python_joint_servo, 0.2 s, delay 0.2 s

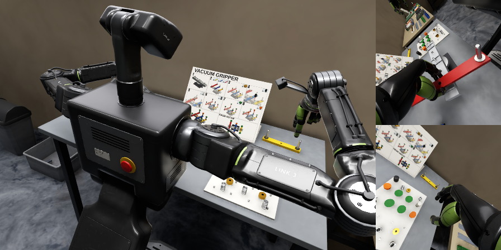R joints 72 105 -42 123 97 -78 24, 337 -419 265, 0 0 -100, 100 0 0, 45, tips 15 17 124, 24 77 126, 6 77 126, -10 40 66, -22 39 59. L joints 69 68 -61 127 110 -71 -36, 328 175 129, 0 0 -100, 1 100 0, 25, tips 15 -26 124, 24 -66 125, 6 -66 125, -10 -43 56, -22 -41 51. Torso joints 405. Base. Camera -411 -358 660, 77 35 -53, 44 -89 6
right.servo_j([1.255, 1.827, -0.727, 2.151, 1.690, -1.369, 0.410])
right.gripper.move(0.045)
right.move_thumb(0.015, 0.017, 0.124)
right.move_index(0.024, 0.077, 0.126)
right.move_middle(0.006, 0.077, 0.126)
right.move_ring(-0.010, 0.040, 0.066)
right.move_little(-0.022, 0.039, 0.059)
left.servo_j([1.197, 1.189, -1.066, 2.212, 1.919, -1.243, -0.622])
left.gripper.move(0.025)
left.move_thumb(0.015, -0.026, 0.124)
left.move_index(0.024, -0.066, 0.125)
left.move_middle(0.006, -0.066, 0.125)
left.move_ring(-0.010, -0.043, 0.056)
left.move_little(-0.022, -0.041, 0.051)
torso.move(0.405)
base.move(0.000, 0.000, 0.000)

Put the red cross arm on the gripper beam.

right.move_little(-0.021, 0.039, 0.059)
left.servo_j([1.175, 1.191, -1.077, 2.212, 1.900, -1.226, -0.636])
left.gripper.move(0.010)
left.move_thumb(0.017, -0.047, 0.118)
left.move_index(0.022, -0.054, 0.123)
left.move_middle(0.005, -0.055, 0.121)
left.move_ring(-0.010, -0.042, 0.056)
left.move_little(-0.021, -0.041, 0.051)
